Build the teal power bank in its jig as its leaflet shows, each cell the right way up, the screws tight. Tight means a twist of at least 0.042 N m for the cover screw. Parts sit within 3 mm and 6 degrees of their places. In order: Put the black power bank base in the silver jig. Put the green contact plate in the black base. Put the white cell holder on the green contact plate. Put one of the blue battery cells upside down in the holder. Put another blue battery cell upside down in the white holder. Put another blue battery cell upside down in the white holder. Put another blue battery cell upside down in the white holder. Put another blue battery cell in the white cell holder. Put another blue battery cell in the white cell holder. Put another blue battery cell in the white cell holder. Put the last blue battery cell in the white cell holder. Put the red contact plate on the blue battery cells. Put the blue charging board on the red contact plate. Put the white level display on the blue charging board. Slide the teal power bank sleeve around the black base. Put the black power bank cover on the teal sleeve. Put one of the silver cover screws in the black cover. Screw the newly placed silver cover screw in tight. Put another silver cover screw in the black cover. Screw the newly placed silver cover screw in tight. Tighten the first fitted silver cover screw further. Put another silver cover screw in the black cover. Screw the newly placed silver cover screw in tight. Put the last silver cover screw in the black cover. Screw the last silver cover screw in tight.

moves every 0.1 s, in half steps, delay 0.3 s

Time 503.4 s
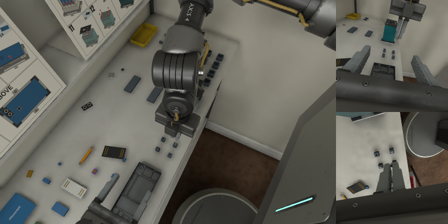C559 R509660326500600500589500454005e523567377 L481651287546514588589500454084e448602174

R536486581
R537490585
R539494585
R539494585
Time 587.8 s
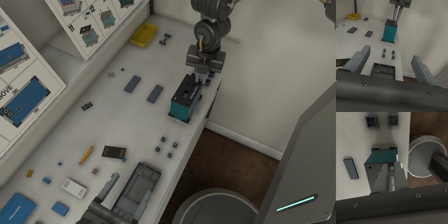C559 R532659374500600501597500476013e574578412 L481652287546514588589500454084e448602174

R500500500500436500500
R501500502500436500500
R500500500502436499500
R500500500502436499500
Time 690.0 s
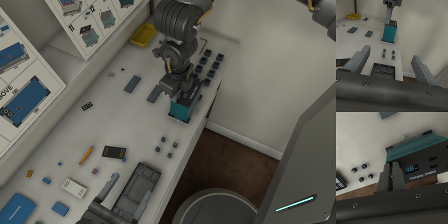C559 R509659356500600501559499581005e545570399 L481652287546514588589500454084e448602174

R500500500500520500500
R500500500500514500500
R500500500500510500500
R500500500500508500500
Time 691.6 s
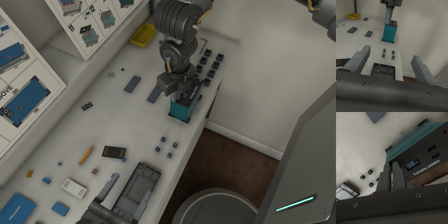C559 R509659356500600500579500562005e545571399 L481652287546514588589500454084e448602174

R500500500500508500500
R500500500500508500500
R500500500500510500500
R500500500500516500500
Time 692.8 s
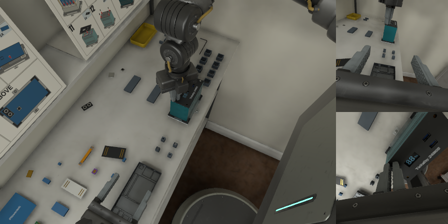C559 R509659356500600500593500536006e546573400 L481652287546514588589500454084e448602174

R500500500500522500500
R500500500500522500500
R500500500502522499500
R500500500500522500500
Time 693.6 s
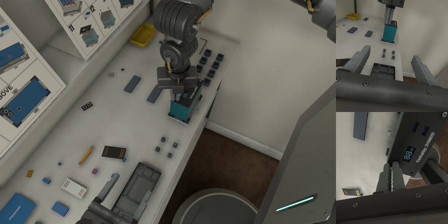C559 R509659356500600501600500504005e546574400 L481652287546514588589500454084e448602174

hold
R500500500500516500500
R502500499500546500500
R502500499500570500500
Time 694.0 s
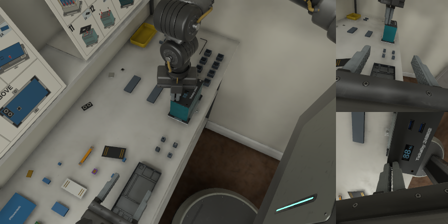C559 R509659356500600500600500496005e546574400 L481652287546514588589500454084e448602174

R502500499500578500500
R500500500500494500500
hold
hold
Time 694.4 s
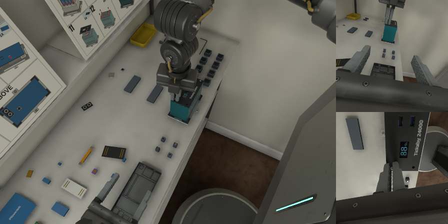C559 R510659356500600500595500468005e547575400 L481652287546514588589500454084e448602174

hold
hold
R500500500500500500514
R500500500500500500507
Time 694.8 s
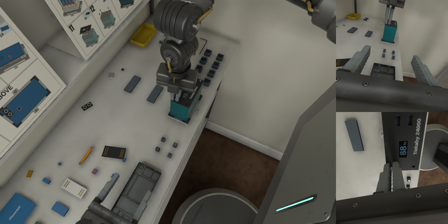C559 R510659356500600500596500471005e547575400 L481652287546514588589500454084e448602174

hold
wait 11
R500500500500490500500
R502500499500466500500
R502500499500446500500
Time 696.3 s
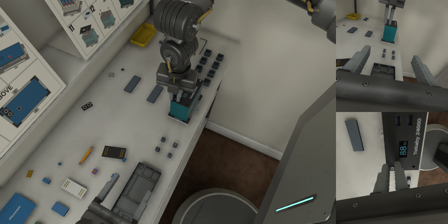C559 R509659356500600500596500471012e547575400 L481652287546514588589500454084e448602174

R500500500500438500500
R500500500500436500500
R500498500500436500500
R502498499500436500500
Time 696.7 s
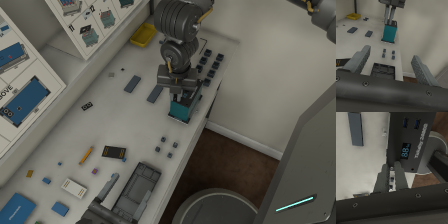C559 R510659356500600500600500492012e547575400 L481652287546514588589500454084e448602174

R502500499500436500500
R499500498500436500500
R499500498500446500500
R500500500500470500500
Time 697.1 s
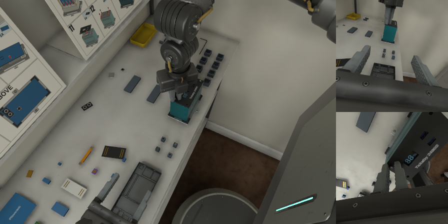C559 R510659356500600500593500538012e546574400 L481652287546514588589500454084e448602174

hold
hold
hold
hold
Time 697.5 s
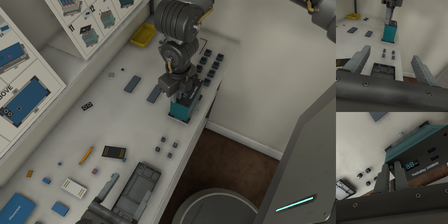C559 R510659356500600501573500568012e546574400 L481652287546514588589500454084e448602174

hold
hold
R500500500500500500488
hold
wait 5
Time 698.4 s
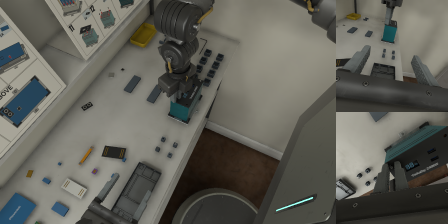C559 R510659356500600501573500568010e546574400 L481652287546514588589500454084e448602174

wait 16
R502500499500504500500
R500500500500512500500
R501500502500518500500
R501500502500520500500
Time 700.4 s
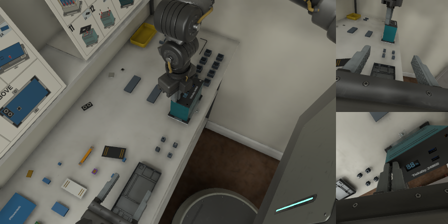C559 R510659356500600500573500568005e546574400 L481652287546514588589500454084e448602174

R500500500500516500500
R500500500500496500500
hold
hold
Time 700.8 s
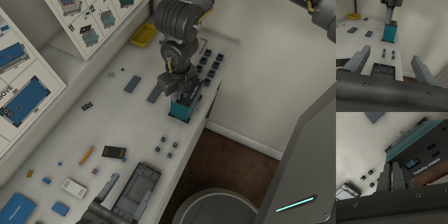C559 R510659356500600500581500559005e546574400 L481652287546514588589500454084e448602174

hold
hold
R500500500500500500515
R500500500500500500507
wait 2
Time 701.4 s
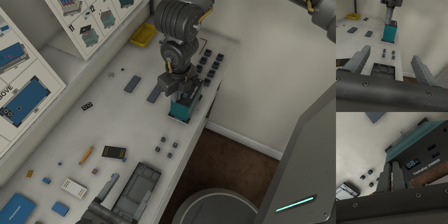C559 R510659356500600500579500562005e546574400 L481652287546514588589500454084e448602174

hold
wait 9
R501494502
R502488501500500500505e498478501
R499488498500504500500
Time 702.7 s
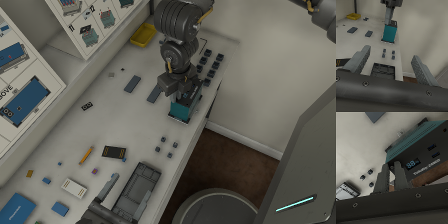C559 R509659356500600500579500562012e546574400 L481652287546514588589500454084e448602174

R498492494500508500503e491476496
R494494487500514500500e485472490 Le500498500
R492494479500522500500e479468483
R488494472498528501500e471470479 Le501494504
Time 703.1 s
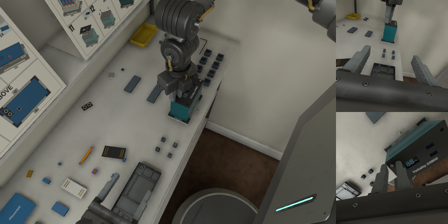C559 R509657356500600500580500560017e546571400 L481652287546514588589500454084e448602174

R491506467499532498500e468478474
R488506466499534498500e465480471 Le498508494
R483500463500534500500e464476469
R485502463500534500500
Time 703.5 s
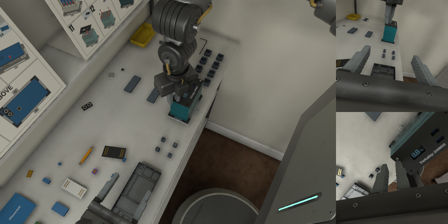C559 R508657351500600500589500546016e542565397 L481652287546514588589500454084e448601174

R488508464500534500500
R486510467500534500500
R486512465500532500500
R486518465500532500500
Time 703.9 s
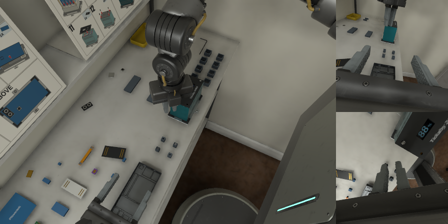C559 R505657344501600500597499523016e534562390 L481652287546513588589500454084e448601174

R486524465501534502500
R485528463501534502500
R483530463498534501500e474526468
R483532463498534501500
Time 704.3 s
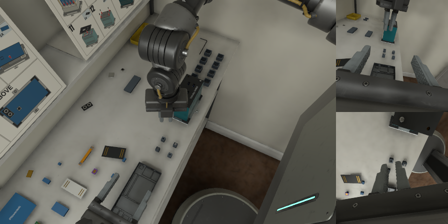C559 R502660336501600500600499498016e529566385 L481652287546514588589500454084e448601174

R486530465500534500500
R486530465500532500500
R487536468500532500500
R489540476500524500500
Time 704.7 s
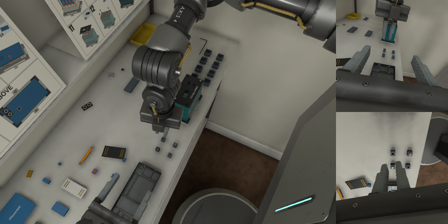C559 R498667329500600500596500474016e524572379 L481652287546514588589500454084e448602174

R493540483501512502500
R497536490499504502500
R499526496498502501500
R501514502
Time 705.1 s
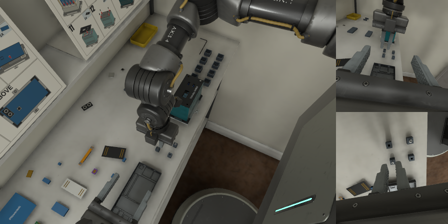C559 R496675323500600500589499455016e520579372 L481652287546514588589500454084e448602174

hold
hold
hold
R502504499502500501503
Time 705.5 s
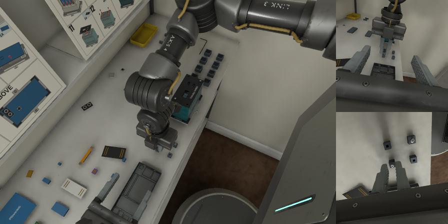C559 R495679322500600499589499454016e520584371 L481652287546514588589500454084e448602174

R501508498
R501510498
R502508499500500500495
hold
hold
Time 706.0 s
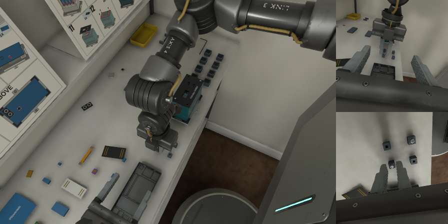C559 R495680322499600500589500454019e520584370 L481652287546514588589500454084e448602174

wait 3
R500498500
hold
hold
R502498499500500500486
hold
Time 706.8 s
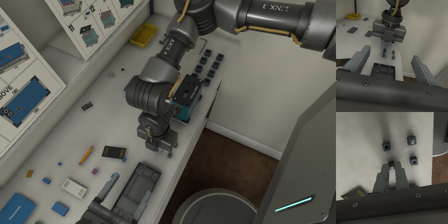C559 R495681322500600500589500454014e520585370 L481652287546514588589500454084e448602174

hold
hold
hold
hold
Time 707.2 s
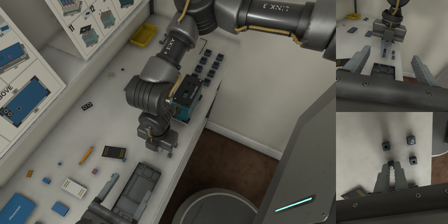C559 R496681322499600500589500454006e520585370 L481652287546514588589500454084e448602174

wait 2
R500498500
R500494500
R500490500
R500486500
R500480500
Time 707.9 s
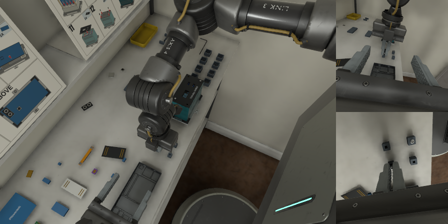C559 R496681322500600500589500454006e520585370 L481652287546514588589500454084e448602174

R500476500
R501476502
R503474503
R506462513e501458510
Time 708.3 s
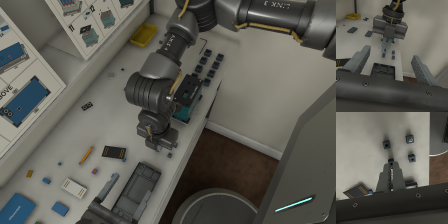C559 R496677322500600500589500454006e520583371 L481652287546514588589500454084e448602174

R509448524e503430516
R515436539
R523432552499500498500
R530438562
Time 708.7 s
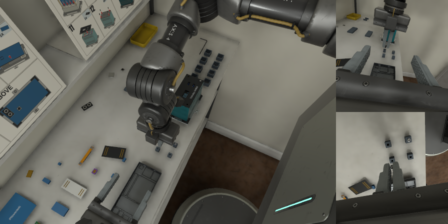C559 R496670323499600500589501454006e520578372 L481652287546514588589500454084e448602174

R534448567e548450557
R536464573 Le500498500
R537476577
R540490580
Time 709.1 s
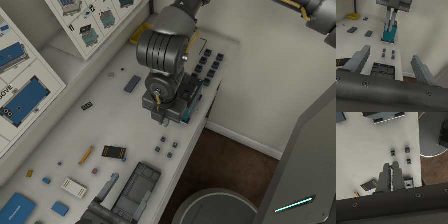C559 R501657334500600500589500454006e526564382 L481652287546514588589500454084e448602174

R536488581
R539496585e571488550
R541498584
R541502584
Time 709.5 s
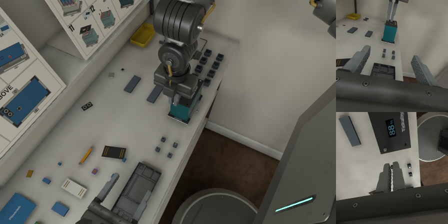C559 R509652351500600500589500454006e539559394 L481652287546514588589500454084e448602174

R536506583
R532512576502500499500
R528516561
R519516536
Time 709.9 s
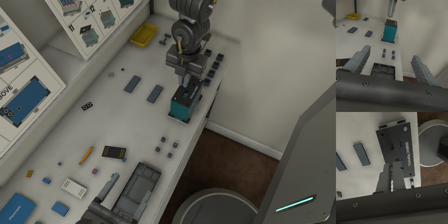C559 R517652368500600500589500454006e555557405 L481652287546514588589500454084e448602174

R509514516
R502510506
hold
hold
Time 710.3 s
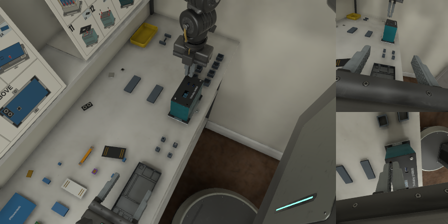C559 R522655379500600500589500454006e566560410 L481652287546514588589500454084e448602174

hold
R500504500496500495500
R499506498493500490500
R499506498495500491500
hold
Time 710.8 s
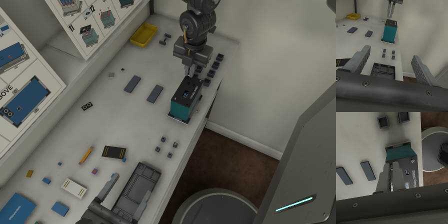C559 R522656379500600501589500454006e566561410 L481652287546514588589500454084e448602174

R500500500
hold
hold
hold
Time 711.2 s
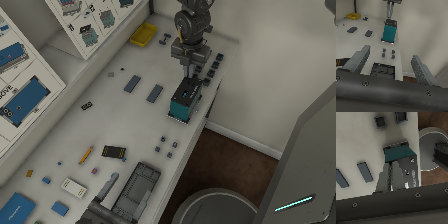C559 R522658379506600498589494454006e564561409 L481652287546514588589500454084e448602174

hold
hold
R501500502
hold
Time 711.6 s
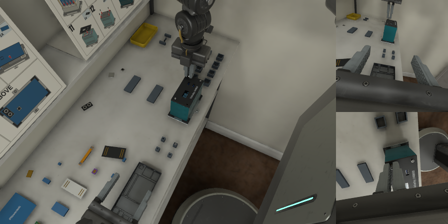C559 R522657379505600498589494454006e564561409 L481652287546514588589500454084e448602174

hold
R498502501
Re495494497
R499502498
